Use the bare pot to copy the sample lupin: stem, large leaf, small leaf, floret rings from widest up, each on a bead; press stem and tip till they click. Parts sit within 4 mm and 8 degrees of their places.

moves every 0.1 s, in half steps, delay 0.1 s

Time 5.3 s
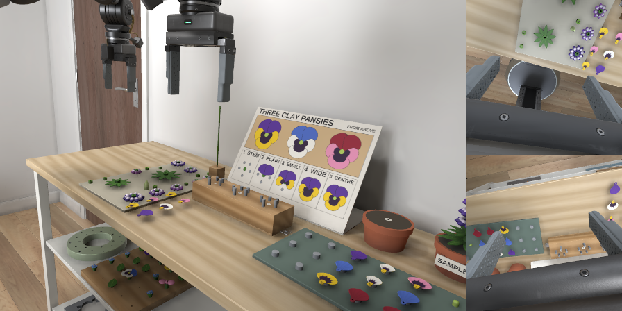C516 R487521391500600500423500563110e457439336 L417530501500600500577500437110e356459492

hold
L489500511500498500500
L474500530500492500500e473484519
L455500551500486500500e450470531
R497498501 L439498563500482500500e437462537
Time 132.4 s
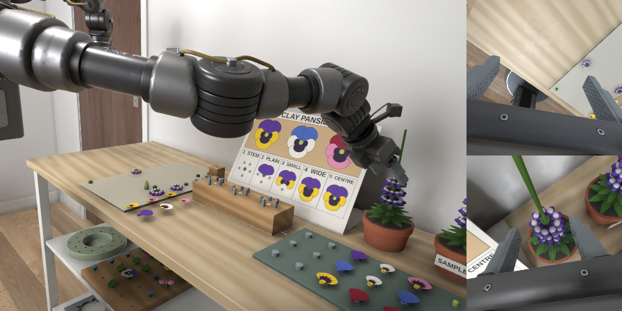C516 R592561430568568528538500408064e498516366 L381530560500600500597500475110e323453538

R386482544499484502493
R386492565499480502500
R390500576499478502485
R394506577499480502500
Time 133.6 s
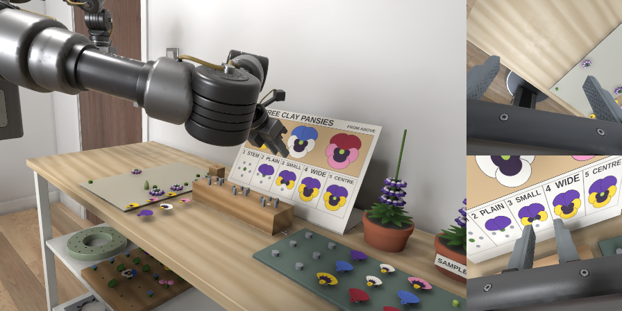C516 R532563467556568547565499424026e499523374 L381530560500600500597500475110e323453538

R393528559502492501500
R390530560500492500500e502512583
R390534560497492501500e503492597
R392534561499494502500e501478607
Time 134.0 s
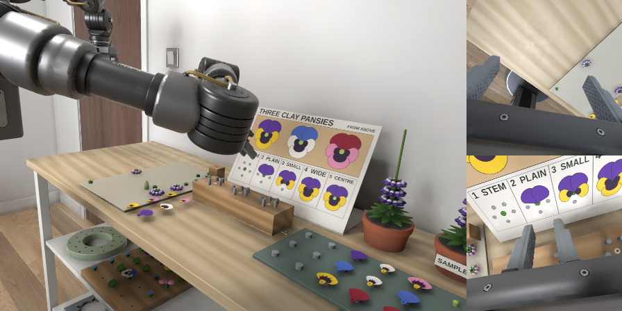C516 R511569479553568551569500428026e499526389 L381530560500600500597500475110e323453538

R392536561499496502500e495474621
R396538558500496500500e485470630
R397542559e473462643
R397548559e460454654
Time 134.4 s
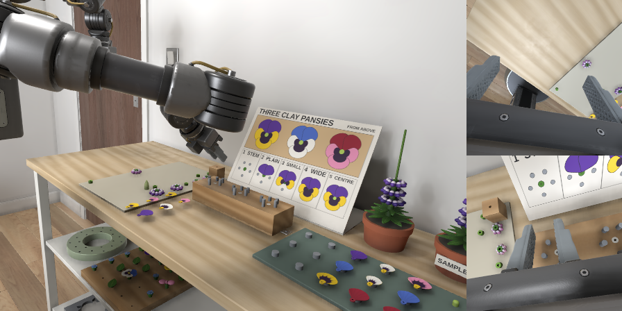C516 R488577492551568553572500430026e496520413 L381530560500600500597500475110e323453538

R402552559e444454656
R411562558e434466644
R425566555e430480620
R453564545e446490582
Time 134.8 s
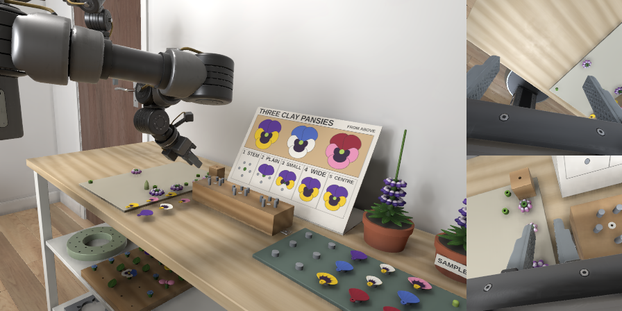C516 R473587502551568553572500430026e484514441 L380530560500600500597500475110e323453538

R479552530e466496544
R496532514e485500515
hold
R500500500
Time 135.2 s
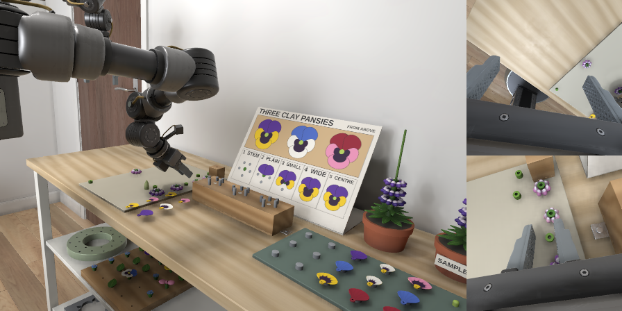C516 R469595507551568552571500430026e480513447 L381530560500600500597500475110e323453538

hold
hold
R503514499
R503526499
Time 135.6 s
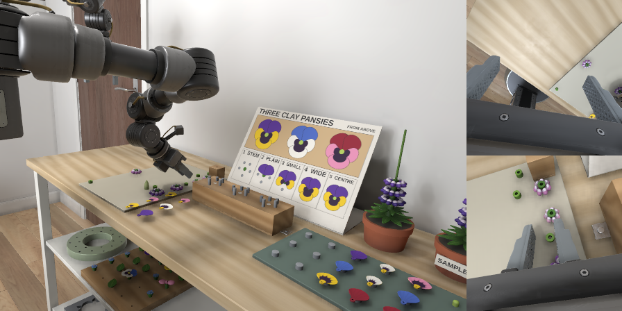C516 R469595508551568553572500430026e480514447 L381530560500600500597500475110e323453538

R503532497
R501526498
R501518498
R499510497
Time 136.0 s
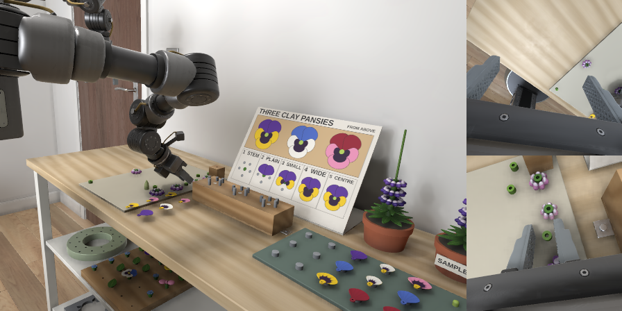C516 R469601507551568552572500430026e480517446 L381530560500600500597500475110e323453538

R501504498
hold
hold
R500500500500500500482
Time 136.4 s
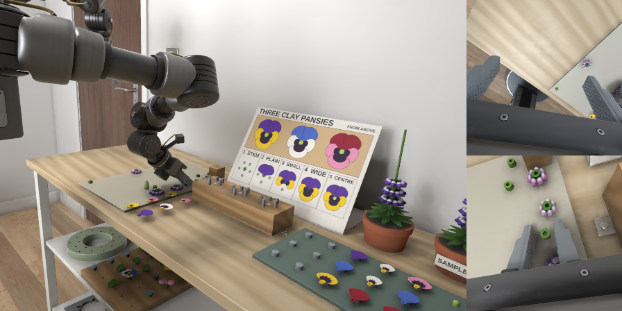C516 R469602507551568552572500430026e481517445 L381530560500600500597500475110e323453538

hold
hold
hold
hold
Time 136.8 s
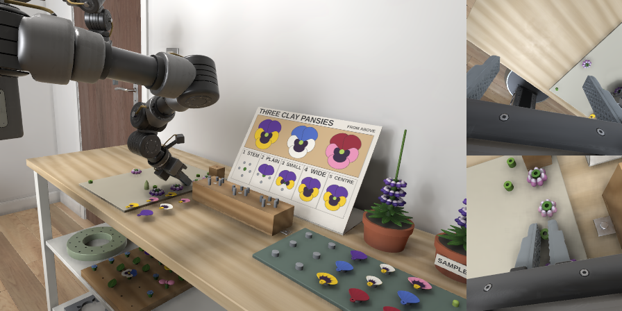C516 R469602507551568552572500430012e481517445 L381530560500600500597500475110e323453538

hold
R500496500500500500496
R501478498
R509454495
R530432486
R556420476
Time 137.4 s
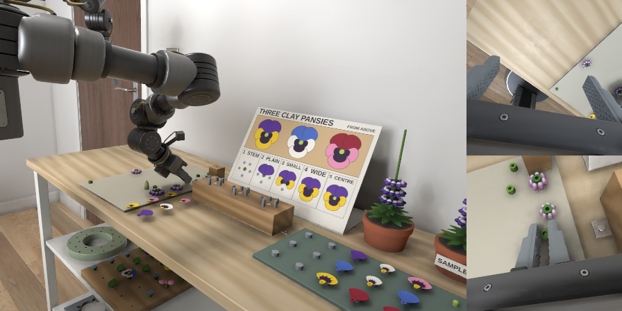C516 R470596506551568553572500430012e483513443 L381530560500600500597500475110e323453538

R577420465
R591424458e559434399
R596432456500502500500
R597436454
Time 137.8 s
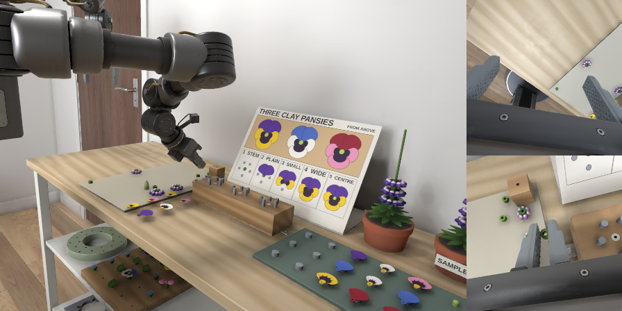C516 R485581500551568552572500430012e494501426 L381530560500600500597500475110e323453538

R597440454500504500500
R600442453
R604444452500504500500
R602446452500506500500e514476400
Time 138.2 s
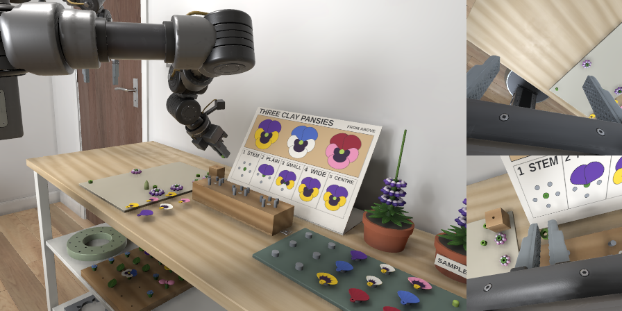C516 R507569490552568551570500429012e500496404 L381530560500600500597500475110e323453538

R602446452502508501500e508478408
R603448450500508500500
R605448451500508500500
R604450448501508498500
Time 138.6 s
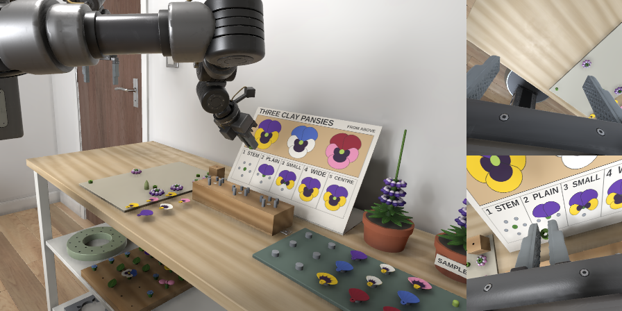C516 R524560481554568549567500426012e501492388 L381530560500600500597500475110e323453538

R598452448501510498500
R590452446500510500500
R589450442500512500500e494486456
R592450436500512500500
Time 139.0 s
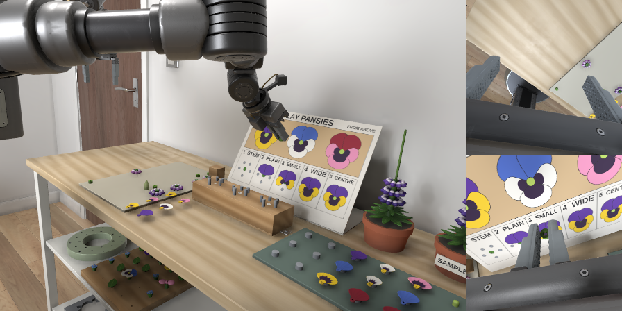C516 R543550471557568546562500422012e501491377 L381530560500600500597500475110e323453538

R596452432500514500500
R595452433500514500500
R598454432500516500500
R599450433499516497500
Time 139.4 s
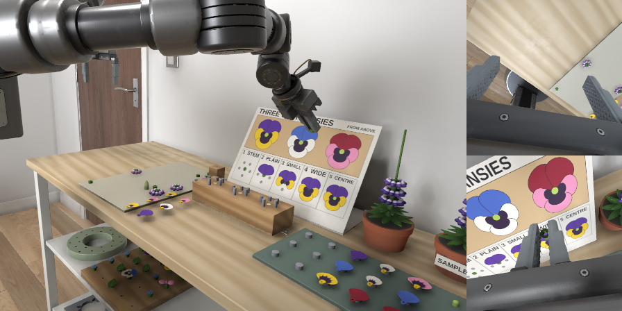C516 R561541458561568540555501417012e500490371 L381530560500600500597500475110e323453538

R599450433499518497500
R601452434498518499500e496478514
R600458436500518500500e500476526
R599464435501518498500
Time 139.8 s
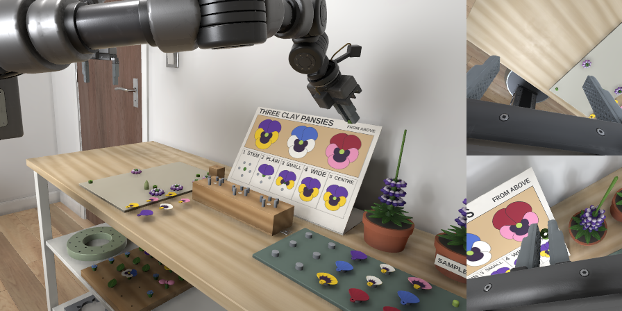C516 R583531444565568532544500410012e499486374 L381530560500600500597500475110e323453538

R592478436501514498500
R585492442
R562512461
R537524479
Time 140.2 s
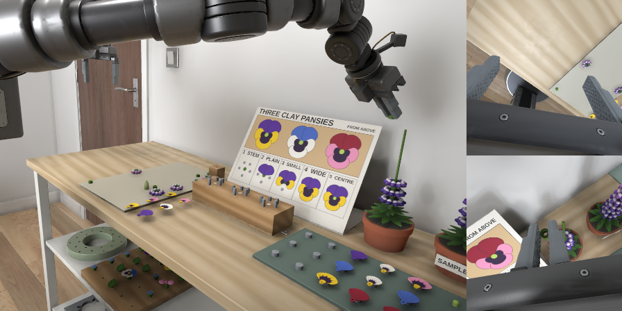C516 R599529433567568529539501408012e500485380 L381530560500600500597500475110e323453538

R514524493
hold
R500502500
hold
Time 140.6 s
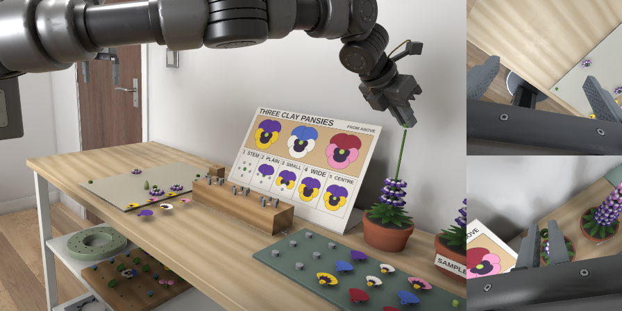C516 R601532432568568529539500408012e500487381 L381530560500600500597500475110e323453538

hold
R501502503
R501506503
R500512500
